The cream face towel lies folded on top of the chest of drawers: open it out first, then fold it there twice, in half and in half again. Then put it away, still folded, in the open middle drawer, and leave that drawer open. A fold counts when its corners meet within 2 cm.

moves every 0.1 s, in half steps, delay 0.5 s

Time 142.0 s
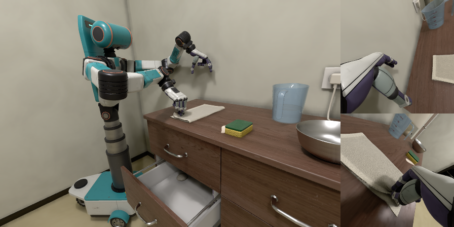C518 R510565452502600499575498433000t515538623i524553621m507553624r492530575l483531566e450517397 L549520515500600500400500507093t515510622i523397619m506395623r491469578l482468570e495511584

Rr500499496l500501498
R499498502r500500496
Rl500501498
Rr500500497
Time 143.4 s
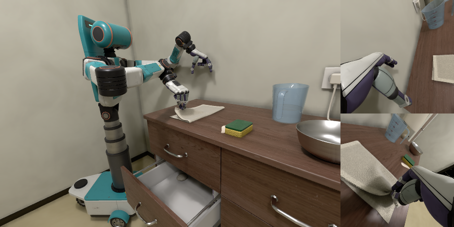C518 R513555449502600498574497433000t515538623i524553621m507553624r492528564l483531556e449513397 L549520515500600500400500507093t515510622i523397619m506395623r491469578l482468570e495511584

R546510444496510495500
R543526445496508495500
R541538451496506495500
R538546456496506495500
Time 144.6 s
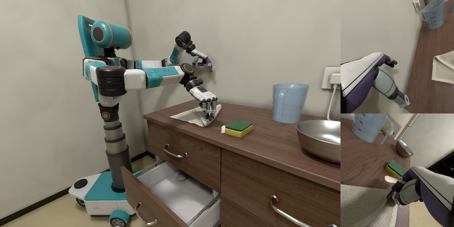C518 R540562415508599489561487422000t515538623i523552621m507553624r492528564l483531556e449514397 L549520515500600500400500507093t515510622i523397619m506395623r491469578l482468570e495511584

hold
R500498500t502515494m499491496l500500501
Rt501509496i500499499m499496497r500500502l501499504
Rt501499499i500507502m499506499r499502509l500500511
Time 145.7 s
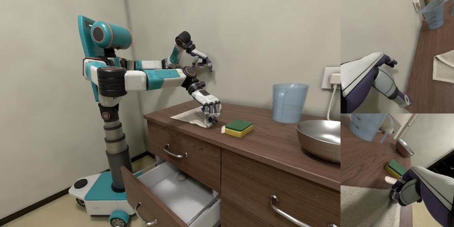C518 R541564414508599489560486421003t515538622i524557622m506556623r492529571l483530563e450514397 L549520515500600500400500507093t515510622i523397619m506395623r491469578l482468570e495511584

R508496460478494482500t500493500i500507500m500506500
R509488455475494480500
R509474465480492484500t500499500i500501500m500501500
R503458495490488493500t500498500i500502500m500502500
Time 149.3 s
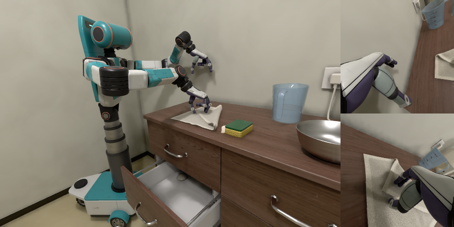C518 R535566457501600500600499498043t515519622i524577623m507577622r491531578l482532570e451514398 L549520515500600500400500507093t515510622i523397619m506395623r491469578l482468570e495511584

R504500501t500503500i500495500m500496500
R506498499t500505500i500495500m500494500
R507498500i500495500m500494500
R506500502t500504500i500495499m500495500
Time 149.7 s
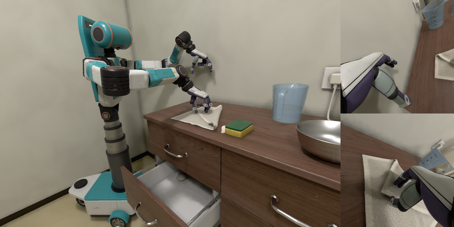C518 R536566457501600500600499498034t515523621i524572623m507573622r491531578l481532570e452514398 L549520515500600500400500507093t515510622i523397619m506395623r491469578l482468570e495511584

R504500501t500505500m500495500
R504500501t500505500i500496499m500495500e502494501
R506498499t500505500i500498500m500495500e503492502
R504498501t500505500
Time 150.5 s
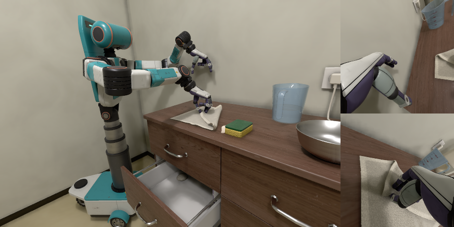C518 R539566457501600500600499498013t515533622i524561622m507561623r491531579l482532571e454514400 L549520515500600500400500507093t515510622i523397619m506395623r491469578l482468570e495511584

Rt501513496i499495499m499493497r500499496l502499496
R500496500t501511496r500499496l502499496
R501486498i499496499m500494497r500499496l502500496
R504474498t501511496m500493497r500499496l501499496
R509464497r500499496l501499496
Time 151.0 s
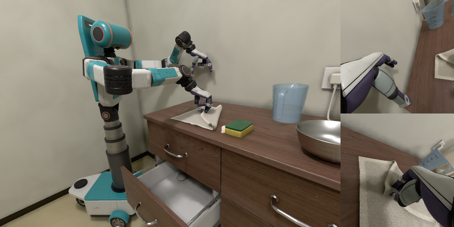C518 R540566457501600500600499498007t515537622i524560622m507557623r491531578l482532570e454513400 L549520515500600500400500507093t515510622i523397619m506395623r491469578l482468570e495511584

R512464496r500499496l501499496
R508478496i500496499r500499496
Rr500499496l500500498
Rr500499496
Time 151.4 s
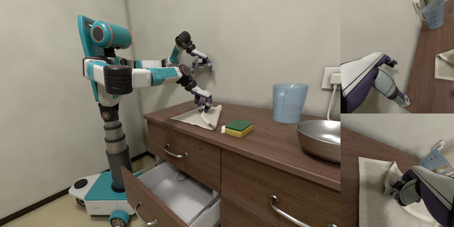C518 R540565457501600500600499498002t515539621i523557622m506556623r492530574l483531565e454513400 L549520515500600500400500507093t515510622i523397619m506395623r491469578l482468570e495511584

R500498500m499492497r500500496l500501499
Rl500501499
Rr500500497l500501499
R515482496499508497500t501512496i499496499r500500497
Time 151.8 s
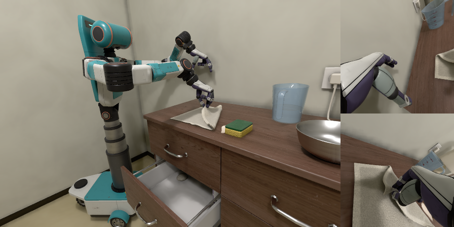C518 R542558456501600500600499498002t515539621i523557622m507556623r492529569l484530560e455511400 L549520515500600500400500507093t515510622i523397619m506395623r491469578l482468570e495511584

R541458487499518494500
R564452478498526492500r500501498l501500500
R573466475498530492500e543488537
R577488473497532491500e543492539
R579508474497530491500m499491496
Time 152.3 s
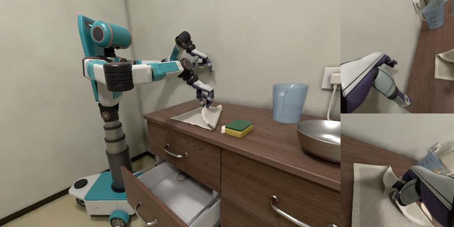C518 R543558456501600500600499497002t515539621i523557622m506556623r492528565l483531557e455511400 L549520515500600500400500507093t515510622i523397619m506395623r491469578l482468570e495511584

R575530476498526492500
R565552479497522493500
R554558481497516493500
R542554485499512494500
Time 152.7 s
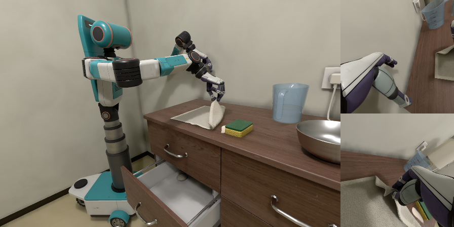C518 R555550451506600499598494480002t515540622i523557622m507556624r492529564l483531556e462508406 L549520515500600500400500507093t515510622i523397619m506395623r491469578l482468570e495511584

R527536489499508497500
hold
hold
hold
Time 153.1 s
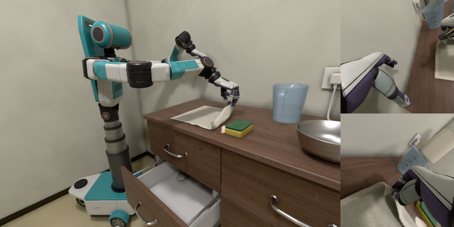C518 R571556446511599495591488461002t514540622i523557622m506556624r492529564l483531556e471511416 L549520515500600500400500507093t515510622i523397619m506395623r491469578l482468570e495511584

hold
R500500500
hold
hold
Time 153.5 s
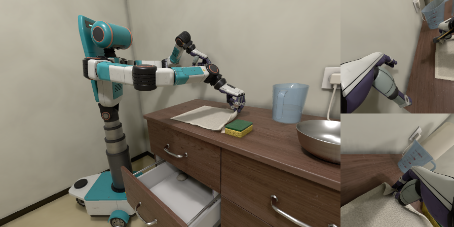C518 R578564443512599494588486455002t514540622i523556622m506556624r492529564l483531556e475515422 L549520515500600500400500507093t515510622i523397619m506395623r491469578l482468570e495511584

hold
hold
hold
L498500499500498500500
Rt502510496i500497499m500493497r499500500l500500502 L498510489500492500500t500496500i500503501m500504500
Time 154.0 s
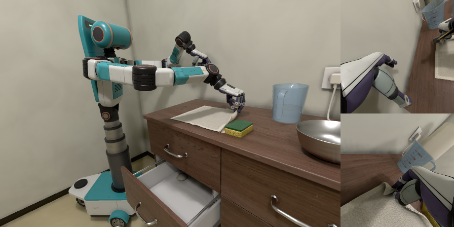C518 R578564443512599494588486455002t514540622i523556622m506556624r492529564l483531556e475515421 L549520515500600500400500507093t515510622i523397619m506395623r491469578l482468570e495511584

Rt502501498i500502500m500500498r499500503l501499505 L496520478500484500500t500493500i500506502m500507500
Rt501493500i500507501m500507499r499501510l500501511 L494524474500480500500t500490500i500509503m500510500
Rt501491500i500508501m500509499r500501508l499501509 L494524474500480500500t500489500i500508502m500511500
Rt500491501i500507501m500508500 L495524475500480500500t500489500i500509502m500511500
Rt500496500i500503500m500503500r500501503 L495524475501480498500t500489500i500509501m500511500
Rt500499500r500501503l500501502 L495524475501482498500t500490500i500510501m500511500e503496475
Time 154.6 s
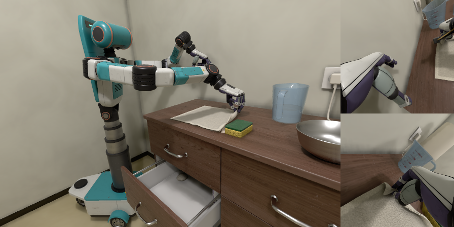C518 R578564443512599494588486455002t514540622i523556622m506556624r492529564l483531556e475515421 L549521514500600500400500505093t515509622i523397619m506396623r491469578l482468570e495511583

R503500499498498499500t500499500i500501500m500501500l500501502 L494524474500482500500t500493500i500510500m500511500e503484478
R523500494497490493500t500495500i500504500m500504500r500501502l500501504 L494522474500480500500t500495500i500511500m500505500e504480476
R546498486496480488500t500492500i500508500m500508500 L494522474500480500500t500495500i500504500m500505500e504482473
R552486480496478488500t500491500i500508500m500508500l500500501 L495524475500480500500t500494500i500504500e503482475
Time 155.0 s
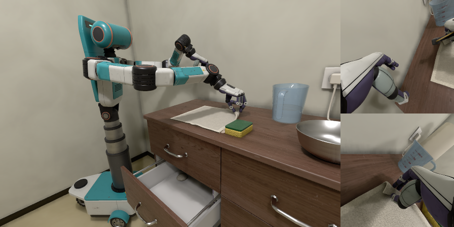C518 R578564443512599494588486455018t515531622i523564623m507565623r492530574l482531566e475515421 L548526508500600500401500489072t515496622i523408622m506409623r491469578l482468570e496513576

R545472485495478489500t500499500i500501500m500501500l500500501 L495522475500480500500t500499499i500503500m500504499r500500499e501480474
R523462494496478495500t500498500i500501500m500501500 L495524475500480500500t501485496i499512498m500511497r500501496l501501498e501482467
R502462501499478502500t500497500i500503500m500503500 L495522475500482500500t500502500i500501500m501500500r499500500l501500500e500484468
R492474502500474507500 L495522475500482500500t499501501r500500501e498484467
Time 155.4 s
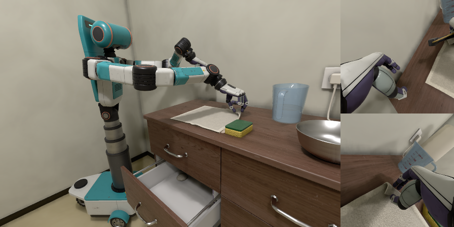C518 R579564443514599493589485457021t515530622i523566623m506566623r492531577l482532568e475515422 L547531503500600500403500477051t515486622i523419623m506421623r491469578l482468570e497511570

R491490503500468510500 L495522475498480499500e497484469
R491498503500466510500 L496524478500480500500e497486466
R491502503498466511500 L498524479500482500500e497486462
R488500506498464511500 L498522479500484500500e495486465
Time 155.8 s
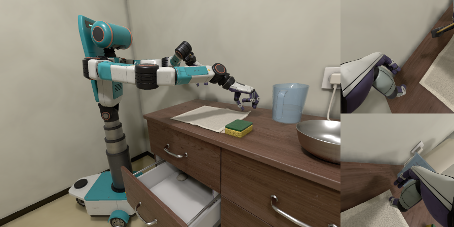C518 R590559440522597494594477475034t515523622i523572623m506572623r492531578l481532570e477514424 L546538497500600500408500460036t516479621i523428623m506428622r491469577l482468570e497507564

R487500508499464512500 L499524480500484500500e494490462
R487504505499464512500 L503530478500488500500e492502465
R487506505499464512500 L506538477500494500500
R487504508498466511500 L509544480
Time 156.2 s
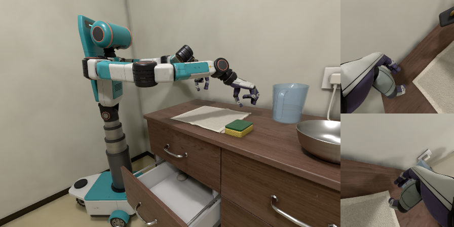C518 R588556441516599498599484497042t515519622i523576623m507576623r492531578l481532570e476512422 L545543492500600500415500447039t515480622i523426623m507425623r491469578l482468570e497504556

R487504508498468511500 L512544479
R492502504498478506500 L506528487
L501508496
hold
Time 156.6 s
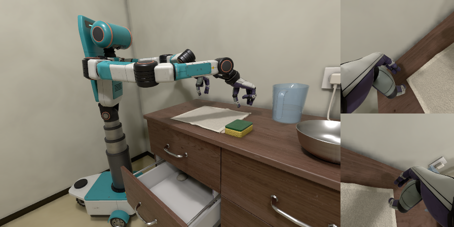C518 R585557442509600500597491521042t515519622i523576623m507576623r492531578l481532570e477512425 L545548487500600500422500438039t515480622i523426623m507425623r492469578l482468570e495502548

hold
hold
hold
R498496499
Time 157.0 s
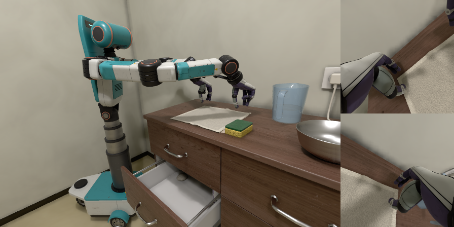C518 R582558443501600501590498544042t515519622i523576623m507576623r492531578l481532570e480511431 L547558483500600500423500437039t515480622i523426623m507425623r492469578l482468570e493507542

hold
hold
hold
R499524497500502500500 L500524500
R499546494 L501546498
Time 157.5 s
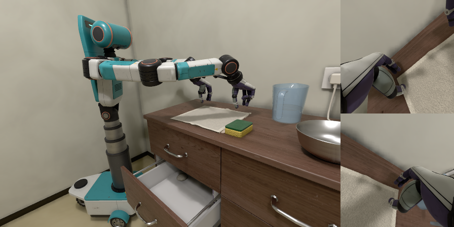C518 R582558443501600501589499545042t515519622i523576623m507576623r492531578l481532570e480511431 L547558483500600500422500437039t515480622i523426623m507425623r492469578l482468570e493507542

R499548494 L501544496
R499530497 L499528497
L499512502498500499500
R499502502t500502500i500498500m500499500 L499504502t500497500i500502500m500502500
R497502501t501503500i500499500l501500500 L498502499m499501500
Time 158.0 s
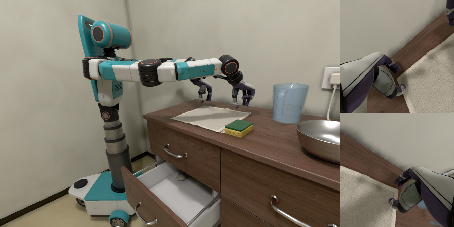C518 R582559443501600500589499545042t515519622i523576623m507576623r492531578l481532570e480512431 L547560483500600500423500437039t515480622i523426623m507425623r492469578l482468570e493508542

R495502497t501508499i500497499m500497499r500499498l501500498 L495502497t501492498i500504499m499504499r500501497l501500499
R493502495t501512498i500495500m500494499r500499496l502499496 L493502495t501487497i500506499m500506499r500501496l501501496
R494502498t501511498i500494500r500499496 L495502497t501488497i500506499m500506499r500501496l502501496
R494500498t501508498m500495499r500499496l502499496 L495500497r500501496l502501496
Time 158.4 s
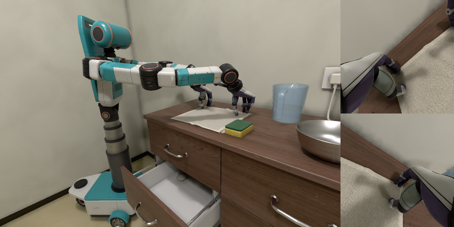C518 R582567442501600501589498545042t515519622i523576623m506576623r492531578l481532570e480515432 L548567482500600500422500437039t515480622i523426623m507425623r492469578l482468570e493512541

R494500498t500506499i500495499m500495499r500499496l501499496 L493500495t500495499i500504500m500503499r500501496l502500496
R493500495t500505499i500495499r500499496l501499496 L493500495m500503500r500501496l501501496
R493500495m500496500r500499496l501499496 L493500495t500497500i500503500m500503500r500501496l501501496
R494500498t500503500i500497500r500499496l501500496 L493500495t500497500i500503500m500503500r500501496l500500497
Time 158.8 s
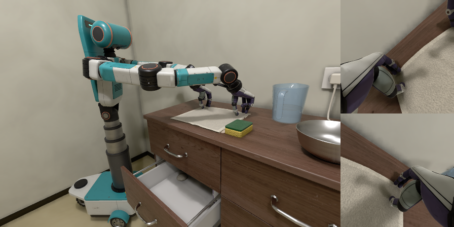C518 R582567442501600500590499545035t515524621i523573623m507574622r492531577l482532569e479516430 L547567482500600500422500437032t515475621i523429623m506428622r492469577l482468569e493512541

R494500498i500497500m500498500r500499496 L493500495t500497500i500504500m500503500r500501496
R494500498t500503500m500498500r500499496 L493500495t500497499m500503499r500501496l500500498
R495500497t500503500i500497500m500497500r500500496l500501498 L493500495t500497499i500504499m500503499r500500496l500500498
R495498497i500497500 Lm500503499r500500496
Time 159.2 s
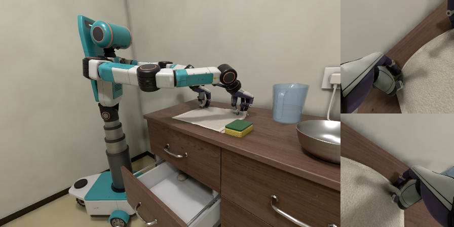C518 R580567441501600500589499545017t516535619i523566622m507567621r492529572l483530563e478516428 L546567481500600500422500437015t516464619i523435622m506433621r492471572l484469563e492513540

R494498498t500503500i500497500m499497500r500500497 L498498499t500498500l500499499
Rt500503499i499496499m499497499r499500497 L498488499m500502500r500500497e503486499
R497498498t500504499m500496499e499492494 L497476498t500498500i499502500
R497488498e502486494 L492466494t500497499m500502500r500499498
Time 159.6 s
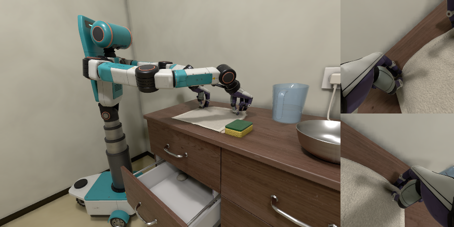C518 R579567441501600501589499545011t516538619i523563622m506564621r492528568l484530559e477517426 L545567480500600500422500437009t516461619i523438622m506436621r492472568l483470559e492513540

R495476497i500497500 L490462490i500503500
R492466494m500498500 L490476493m500502500
R490462490t500504499 Lt500497500m500502500
R492474494t501505498i500496499m500497499 Lt500496500i499504499m500503500
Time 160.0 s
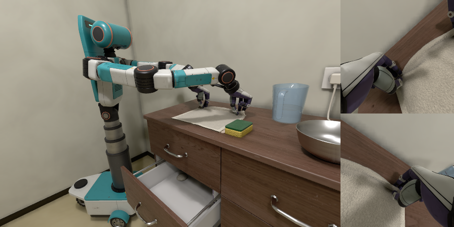C518 R578567440501600501589499545005t516541619i523560622m506561621r492528565l483531557e476517424 L544566479500600500422500437005t516460619i523440622m506439621r492472565l483469557e492512540

Rt501506498m500496499 Lt500495499m500503499
Li499504499m499504499
Ri499496499 Lt500495499i500504499
Lm500502500
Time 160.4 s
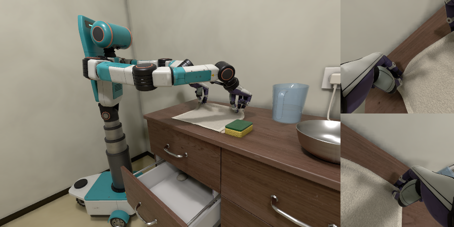C518 R577563439501600500589499545004t516541619i523559622m506559621r492528564l483531557e475514422 L542560478500600500422500437003t516459618i523441622m506440621r492471564l483469556e492508539

Rt501507498 Li500505499
Rm499496499 Lt501495498m500502500
Lt501494498i499505499
Ri500495499 Li499505499m500502500
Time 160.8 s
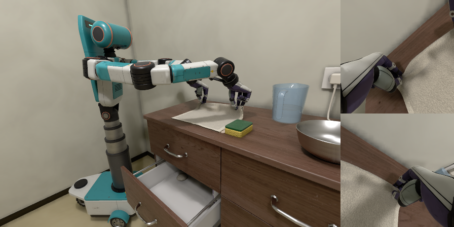C518 R576560439501600500589499545003t516541620i523558622m507558621r492528564l483531557e474513420 L542560478500600500422500437000t516457619i523442622m506443621r492471564l483469556e493508539

hold
Lt501495498i499504499m500503499
Rt501508498m500496499 Lt501494498
Lt500503503i501502500m500500502r499498514l499499514
Rt500508497i499495498m500495498 Lt500501503m500501502
